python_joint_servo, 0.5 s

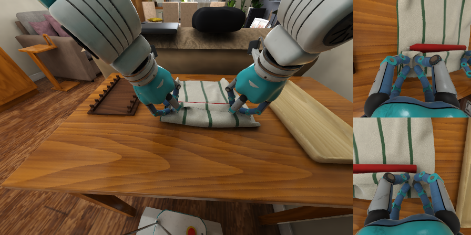R joints 91 38 -106 115 -125 61 58, 430 -106 38, 36 4 -93, -58 -77 -25, 18, tips 0 -16 122, 15 0 122, 0 15 122, -16 0 121. L joints 92 39 -112 122 -143 50 92, 404 74 34, 39 -28 -88, 72 -51 48, 18, tips 0 16 122, 15 0 122, 0 -15 122, -14 0 122. Torso joints 388. Base. Head 10 45. Camera 158 14 241, 70 12 -71, 17 -98 0
right.servo_j([1.587, 0.668, -1.846, 2.004, -2.175, 1.066, 1.004])
right.gripper.move(0.018)
right.move_thumb(0.000, -0.016, 0.122)
right.move_index(0.015, 0.000, 0.122)
right.move_middle(0.000, 0.015, 0.122)
right.move_ring(-0.016, 0.000, 0.121)
left.servo_j([1.598, 0.679, -1.952, 2.122, -2.504, 0.880, 1.606])
left.gripper.move(0.018)
left.move_thumb(0.000, 0.016, 0.122)
left.move_index(0.015, 0.000, 0.122)
left.move_middle(0.000, -0.015, 0.122)
left.move_ring(-0.014, 0.000, 0.122)
torso.move(0.388)
base.move(0.000, 0.000, 0.000)
head.move(0.175, 0.784)

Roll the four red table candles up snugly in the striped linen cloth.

right.servo_j([1.582, 0.664, -1.847, 2.001, -2.180, 1.066, 1.007])
right.gripper.move(0.005)
right.move_thumb(0.000, -0.009, 0.123)
right.move_index(0.009, 0.000, 0.123)
right.move_middle(0.000, 0.009, 0.123)
right.move_ring(-0.012, 0.000, 0.123)
left.servo_j([1.593, 0.676, -1.952, 2.119, -2.508, 0.881, 1.607])
left.gripper.move(0.006)
left.move_thumb(0.000, 0.009, 0.123)
left.move_index(0.009, 0.000, 0.123)
left.move_middle(0.000, -0.009, 0.123)
left.move_ring(-0.008, 0.000, 0.123)
